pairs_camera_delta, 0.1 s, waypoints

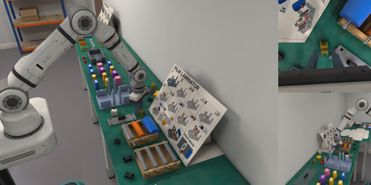R 0 94 1237, 3 84 55, -50 48 -72, 34. Base. Camera 789, -3 -84 -55

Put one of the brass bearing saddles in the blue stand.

position x=+0 y=+0 z=+0 rotation rx=-0.1 ry=-0.1 rz=+0.1 grip=-24 | base forward=+0 left=+0 turn_left=+0.0
